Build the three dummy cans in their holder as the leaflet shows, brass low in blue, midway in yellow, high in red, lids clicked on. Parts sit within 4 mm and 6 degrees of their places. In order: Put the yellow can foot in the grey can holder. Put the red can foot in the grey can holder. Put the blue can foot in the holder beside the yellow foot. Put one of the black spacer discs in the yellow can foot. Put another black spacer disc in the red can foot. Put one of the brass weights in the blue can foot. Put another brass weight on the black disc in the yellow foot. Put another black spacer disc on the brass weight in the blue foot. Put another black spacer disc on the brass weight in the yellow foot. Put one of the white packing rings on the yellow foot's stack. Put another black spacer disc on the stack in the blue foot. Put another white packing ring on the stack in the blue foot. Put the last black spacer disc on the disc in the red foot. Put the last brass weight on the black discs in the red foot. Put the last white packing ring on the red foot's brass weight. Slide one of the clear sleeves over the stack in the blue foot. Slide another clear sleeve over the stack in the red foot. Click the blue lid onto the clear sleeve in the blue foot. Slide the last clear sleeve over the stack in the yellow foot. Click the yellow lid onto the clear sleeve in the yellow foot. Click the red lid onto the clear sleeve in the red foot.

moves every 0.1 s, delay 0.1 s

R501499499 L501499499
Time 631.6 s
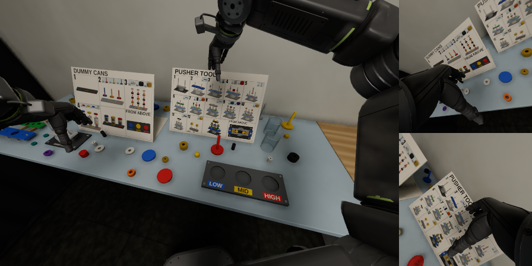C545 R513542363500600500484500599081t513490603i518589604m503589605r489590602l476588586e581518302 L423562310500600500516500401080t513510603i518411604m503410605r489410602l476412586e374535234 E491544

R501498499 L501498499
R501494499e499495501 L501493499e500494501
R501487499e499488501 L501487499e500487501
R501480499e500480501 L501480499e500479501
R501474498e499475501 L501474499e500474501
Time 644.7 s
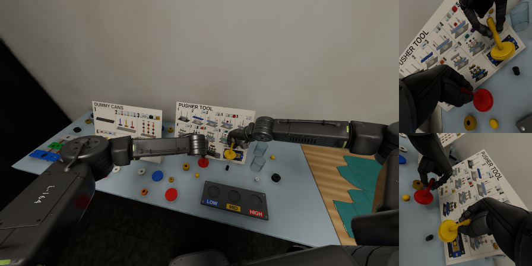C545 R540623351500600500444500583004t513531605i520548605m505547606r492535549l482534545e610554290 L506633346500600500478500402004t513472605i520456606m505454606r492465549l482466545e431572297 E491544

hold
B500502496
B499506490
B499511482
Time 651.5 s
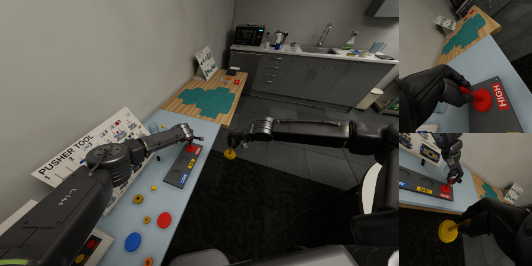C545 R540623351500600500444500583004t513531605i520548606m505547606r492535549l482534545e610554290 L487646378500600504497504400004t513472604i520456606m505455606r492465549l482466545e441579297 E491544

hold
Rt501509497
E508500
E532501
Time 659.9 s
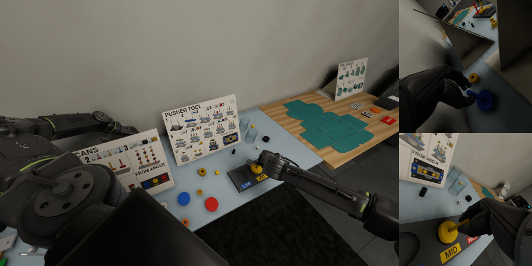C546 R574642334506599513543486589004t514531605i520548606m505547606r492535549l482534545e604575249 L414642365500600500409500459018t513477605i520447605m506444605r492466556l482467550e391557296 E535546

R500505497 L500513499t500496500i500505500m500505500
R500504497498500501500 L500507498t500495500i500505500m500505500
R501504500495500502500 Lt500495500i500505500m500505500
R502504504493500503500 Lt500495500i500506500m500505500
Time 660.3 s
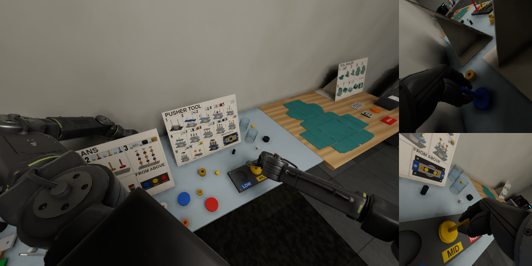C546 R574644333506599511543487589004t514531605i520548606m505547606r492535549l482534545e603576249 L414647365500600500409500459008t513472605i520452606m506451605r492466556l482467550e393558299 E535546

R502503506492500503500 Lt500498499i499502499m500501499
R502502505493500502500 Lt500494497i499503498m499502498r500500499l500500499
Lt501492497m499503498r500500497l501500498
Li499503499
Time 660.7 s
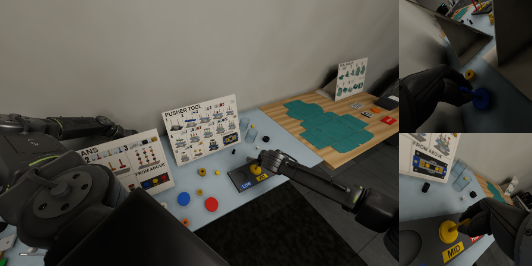C546 R575645335503600503543496590004t514531605i520548606m505547606r492535549l482534545e601575252 L414647365500600500409500459005t513471604i520454605m505452605r492466555l482467549e393558299 E535546

Lr500500497l501500498
Li499504499l500500498
Lr500500498l500500498
Rt499506498i499496499m500497498 L501498499
Rt500502500i500499500m500499500 L501493499
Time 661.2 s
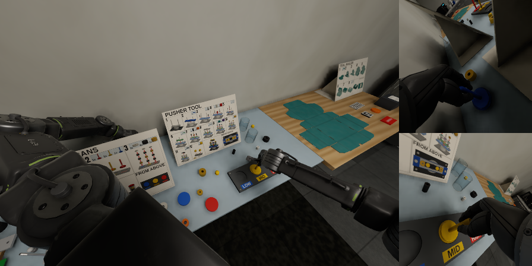C546 R575645335503600502543497590004t514531605i520548606m505547606r492535549l482534545e601575252 L414647365500600500409500459005t513470604i520454606m505452605r492467551l482467546e393558299 E535546

Rt500499500i500501500m500501500 L501486499r500499498l500499499
R501498498t500499500i500502500 L501473498
R500497498t500498500i500502500m500502500 L502461498
R500491499t500498500i500502500m500503500 L504452498
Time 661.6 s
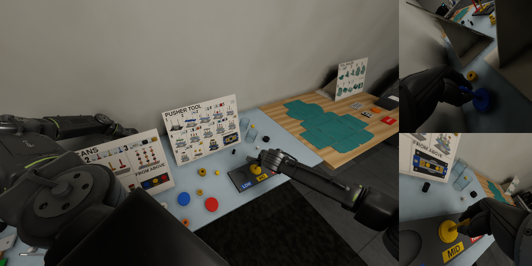C546 R575645335503600502543497590007t514529605i520550606m505548606r492535549l482534545e601575252 L414643365500600500409500459005t513470604i520454606m505452605r492466550l482466545e392557297 E535546

R500484498t500495500i500505500m500506500r500500501l500500501e503490500 L506448498
R501473497500498500500t500490499i500510499m500510499r500498502l500499502e506482500 L508447497e492492482
R501464495500495500500t499491499m500510499r500498503l501498502e511476495 L511447497
R503462486500488500500m500506500r500498503l501499502e519474485 L514446497
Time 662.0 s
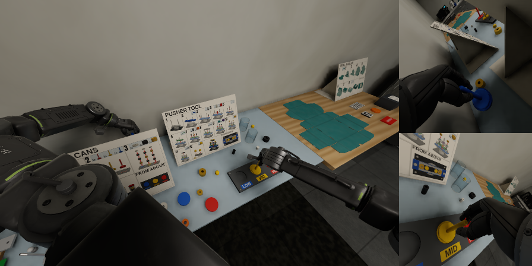C546 R575640335503600502543497590018t513524605i520556606m505554605r492535550l482534546e602572252 L416627365500600500409500459005t513470604i520454606m505452605r492466549l482466545e389554290 E535546

R505465476500482500500r500500502l501499502e525473475 L518444496500499499500
R507471467500477501500r500500502e528476466 L524442495500498499500
R508475462499476501500l500500501 L529440494500497499500
R508478460499475501500r500500502 L534441495500496500500
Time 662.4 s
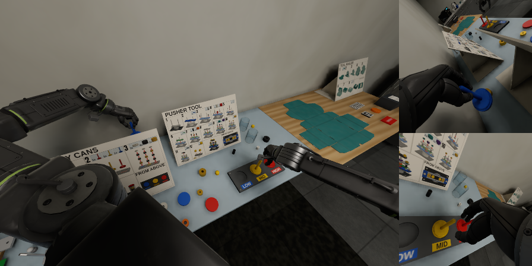C546 R576628329503600503526497596030t513518604i520561605m505561605r492533553l483532548e610563244 L421608364500600500409500458004t513470604i520454606m505452605r492466549l482466545e387551284 E535546

R508480459499475500500l500501501 L538443496500495500500
R508482458499475500500 L543447497500495500500t500494499i499505498r500499499l500499499
R509483458499475501500r500501501 L548450498501495499500
R509484458499475501500 L553455498501495499500
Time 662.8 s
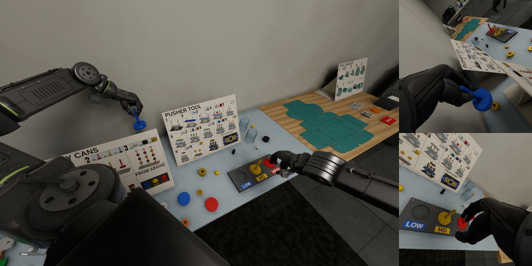C546 R579622315502600502497498600030t513518604i520561605m505561605r492533555l482533549e618557230 L434588363499600500412500453004t513470604i520454606m505452605r492465549l482466545e387548285 E535546

R509485457499475501500 L556461496501494499500
R509485457499476500500 L560470492501494499500
R509485457499476500500 L563480487501494499500
R508486457499475500500 L564491481501495499500
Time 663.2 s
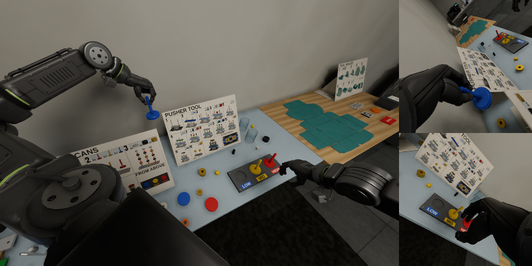C546 R582616301501600502468498595030t513518604i520561605m505561605r492534556l482533550e622551215 L452574363499600501415500447004t512470605i520455605m505452605r492465548l482465544e390547293 E535546

R508486457499475501500 L564500476501495499500
R508486457499475501500 L562508472501495498500
R508487456499475501500 L561513470501495498500
R508488456499475501500 L559517468501496498500
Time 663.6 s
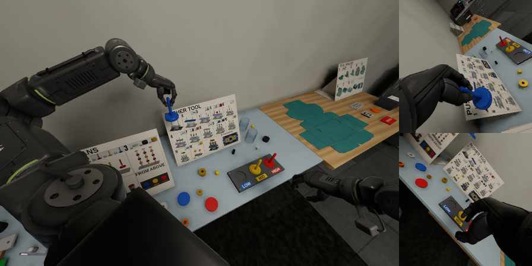C546 R584612287501600502442499582030t513518604i520561605m505561605r492534556l482533550e623550200 L474573356500600502419501442004t512470605i520455605m505452605r492465548l482465544e395549302 E535546

R508488457498475501500 L557521467501496498500
R508490458498476500500 L555523466501496498500
R508492461499478500500 L554525466501496497500
R506497467499484500500 L553526466501497497500e542520538
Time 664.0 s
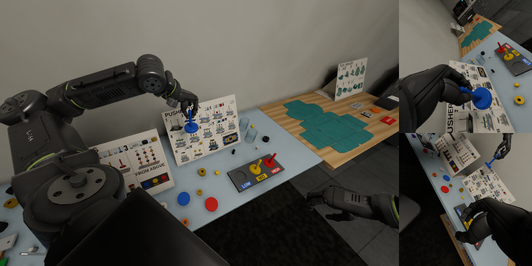C546 R587608273500600501422500562030t513518604i520561605m505561605r492534556l482533550e622552188 L494580345501600504422503438004t512470605i520455605m505452605r492465548l482465544e403554314 E535546

R505501475e496500484 L552528465501497497500t502493498e549521537
R503502485 L552529466501497497500e554517535
L552530467501498497500e559512532
L552531468502498497500e563507529
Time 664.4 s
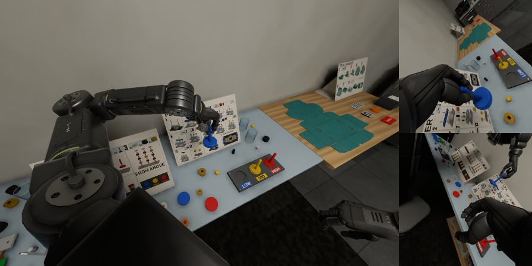C546 R589607263500600501414500551030t513518604i520561605m505561605r492534556l482533550e620552182 L513590334503600505424506435004t512470605i520455605m505452605r492465548l482465544e419560327 E535546

R499500499 L551533470502498497500e565502525
R499500499500499500500 L551536473502498497500e566498521
L549538477e567494515
L546542485502499498500e562493510
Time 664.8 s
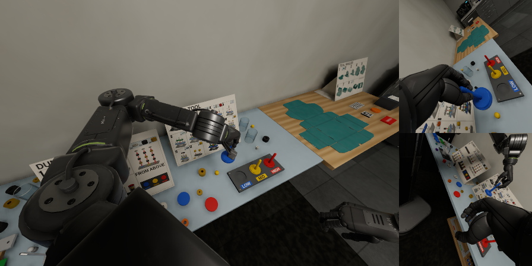C546 R589607263500600500413500550030t513518604i520561605m505561605r492534556l482533550e620552181 L531602324506600507426509433004t513470605i520455605m505452605r492465548l482465544e441562337 E535546

L540545494502498498500e554496505
L533550505501498497500e541507500
L525555512501498498500e529520497
L517558513501499498500e518530495
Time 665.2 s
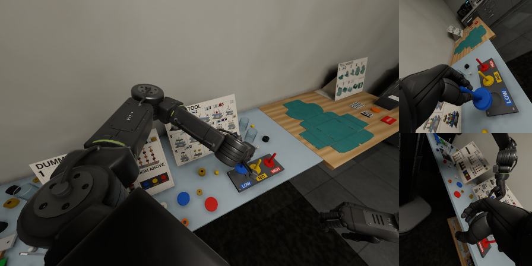C546 R589607263500600500413500550030t513518604i520561605m505561605r492534556l482533550e620552181 L546617321508599509428512432004t513470605i520455605m505452605r492465548l482465544e460561339 E535546

L510556510e513531494
L505546506
L501533503500499499500
L499518501
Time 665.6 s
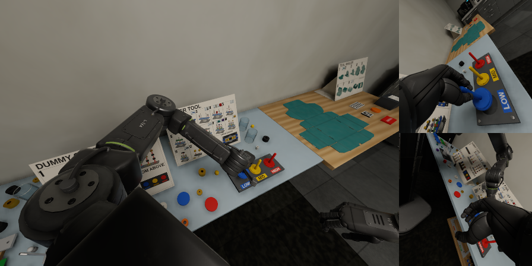C546 R589607263500600500413500550030t513518604i520561605m505561605r492534556l482533550e620551181 L552635324510599509429513431004t513470605i520455605m505452605r492465548l482465544e466570337 E535546

hold
hold
hold
hold
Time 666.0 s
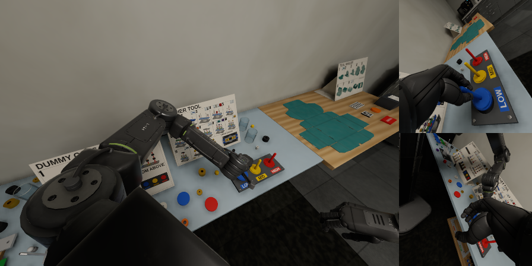C546 R589607263500600500413500550030t513518604i520561605m505561605r492534556l482533550e620551181 L552640324510599510429514431004t513470605i520455605m505452605r492465548l482465544e467574337 E535546

hold
hold
R497499500 L497500501
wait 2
L498499500
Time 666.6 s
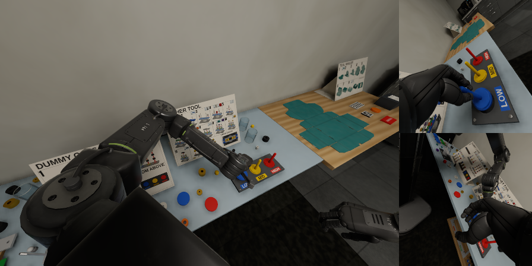C546 R588607263500600500413500550030t513518604i520561605m505561605r492534556l482533550e620551181 L551640325510599510429514431004t513470605i520455605m505452605r492465548l482465544e466574337 E535546

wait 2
L498502499
L497505499
L497507499
L497506499
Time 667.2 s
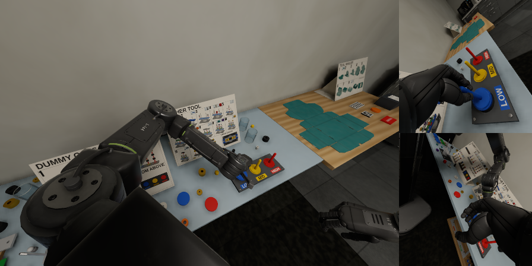C546 R588607263500600500413500550030t513518604i520561605m505561605r492534556l482533550e620551182 L551641325510599509429514431004t513470605i520455605m505452605r492465548l482465544e466574337 E535546

L497506498
L497505498
L500505501497500503500
L503504504495500506500
